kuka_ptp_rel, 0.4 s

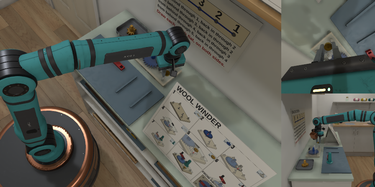R joints -4 6 95 0 78 -83, 720 46 86, 0 0 -100, -100 4 0, 25. Base. Camera 410 -445 1001, 16 41 -90, 96 -28 4

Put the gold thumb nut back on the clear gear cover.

PTP_REL {A1 -0.31, A2 -0.64, A3 2.14, A4 -0.07, A5 -1.71, A6 -11.93}
GRIP(16.8)
